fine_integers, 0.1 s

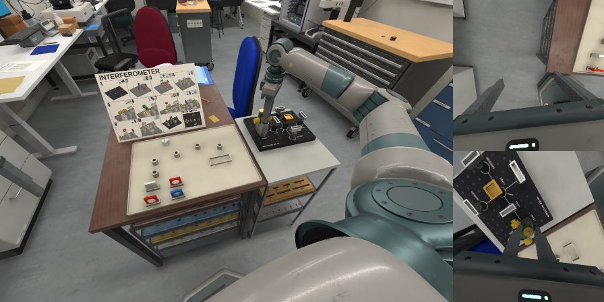R 573 -505 871, 0 -1 -100, -56 83 -1, 32. L 561 330 937, 0 0 -100, -1 -100 0, 128. Camera 123 -41 1339, 58 -34 -74, -50 -86 0
57336,-50520,87096,-9172,30030,-98,3176,56147,32997,93714,-31410,92,0,12800

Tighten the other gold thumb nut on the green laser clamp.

57324,-50520,87106,-9117,30022,-140,2976,56150,32989,93718,-31411,93,-2,12800
